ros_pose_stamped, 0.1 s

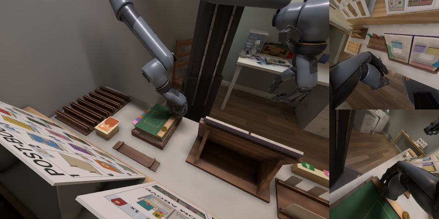R 176 -206 78, 0 1 -100, 24 97 1, 13, tips 16 32 123, 25 64 125, 6 60 124, -13 40 63. L 306 85 271, -44 -8 -90, -83 -34 44, 10, tips 17 -33 124, 25 -60 124, 6 -61 125, -14 -61 121. Base. Camera 676 -337 513, -76 12 -64, 9 99 8
right_pose: {position: {x: 0.1763, y: -0.2057, z: 0.0775}, orientation: {x: -0.119, y: -0.993, z: -0.004, w: 0.000}}
right_gripper: {position: 0.0134}
right_thumb: {thumb_x: 0.0163, thumb_y: 0.0320, thumb_z: 0.1233}
right_index: {index_x: 0.0250, index_y: 0.0636, index_z: 0.1249}
right_middle: {middle_x: 0.0056, middle_y: 0.0601, middle_z: 0.1243}
right_ring: {ring_x: -0.0132, ring_y: 0.0405, ring_z: 0.0626}
left_pose: {position: {x: 0.3064, y: 0.0853, z: 0.2712}, orientation: {x: 0.804, y: -0.549, z: -0.160, w: 0.162}}
left_gripper: {position: 0.0103}
left_thumb: {thumb_x: 0.0166, thumb_y: -0.0333, thumb_z: 0.1238}
left_index: {index_x: 0.0247, index_y: -0.0598, index_z: 0.1244}
left_middle: {middle_x: 0.0056, middle_y: -0.0606, middle_z: 0.1248}
left_ring: {ring_x: -0.0138, ring_y: -0.0610, ring_z: 0.1212}
base: {forward: 0.0000, left: 0.0000, turn_left: 0.000}

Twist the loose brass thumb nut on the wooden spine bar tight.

right_pose: {position: {x: 0.1765, y: -0.2049, z: 0.0764}, orientation: {x: -0.163, y: -0.987, z: 0.000, w: 0.000}}
right_gripper: {position: 0.0005}
right_thumb: {thumb_x: 0.0215, thumb_y: 0.0677, thumb_z: 0.1058}
right_index: {index_x: 0.0230, index_y: 0.0424, index_z: 0.1159}
right_middle: {middle_x: 0.0056, middle_y: 0.0429, middle_z: 0.1153}
right_ring: {ring_x: -0.0132, ring_y: 0.0405, ring_z: 0.0596}
left_pose: {position: {x: 0.3068, y: 0.0855, z: 0.2711}, orientation: {x: 0.804, y: -0.549, z: -0.160, w: 0.162}}
left_gripper: {position: 0.0106}
left_thumb: {thumb_x: 0.0163, thumb_y: -0.0334, thumb_z: 0.1236}
left_index: {index_x: 0.0243, index_y: -0.0600, index_z: 0.1244}
left_middle: {middle_x: 0.0056, middle_y: -0.0598, middle_z: 0.1241}
left_ring: {ring_x: -0.0134, ring_y: -0.0609, ring_z: 0.1212}
base: {forward: 0.0000, left: -0.0001, turn_left: 0.000}
